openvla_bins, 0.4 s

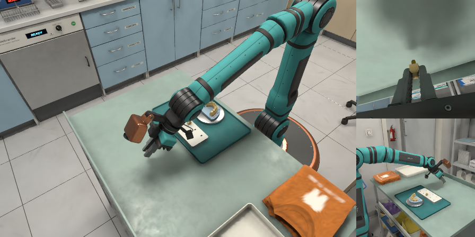R -106 112 825, -58 69 44, 32 69 -65, 13. Camera 732, -1 -69 -72

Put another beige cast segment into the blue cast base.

136 113 124 128 128 128 1
